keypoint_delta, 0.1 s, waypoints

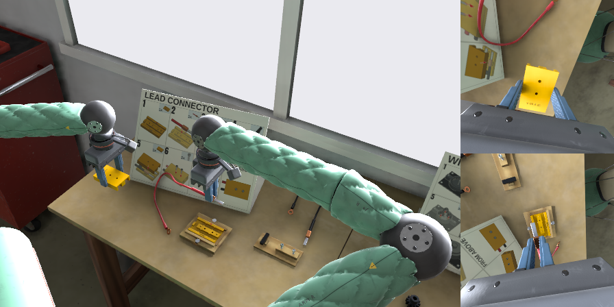R -41 834 799, 0 100 0, -53 0 -85, 10. L -334 866 902, 0 100 0, -52 0 -86, 55. Base. Camera 1858, 1 65 76, 100 -1 0

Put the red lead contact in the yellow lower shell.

R495522502495499490505499509 L500500500505500508495500491 B500500500
